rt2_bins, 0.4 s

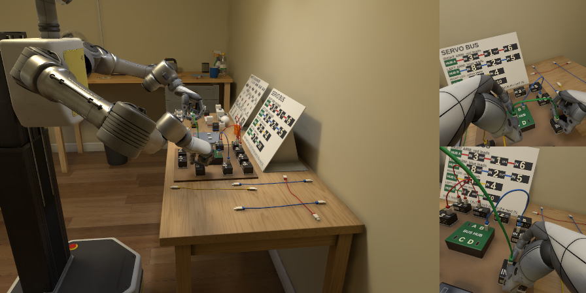R 557 -79 809, 1 42 -91, 100 -8 -2, 3, tips 17 37 122, 20 63 124, 7 49 67, -11 46 60. L 531 52 947, 1 -40 -92, -100 -5 1, 0, tips 18 -40 122, 20 -63 123, 7 -48 68, -11 -46 60. Base. Camera 487 -1171 1285, 12 93 -35, 99 -12 1

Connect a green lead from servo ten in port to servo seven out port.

0 129 113 152 128 128 128 223 127 122 128 126 135 127 128 128 131 128 127 132 125 124 128 128 128 128 255 128 128 128 128 128 128 128 128 128 128 128 128 128 128 128
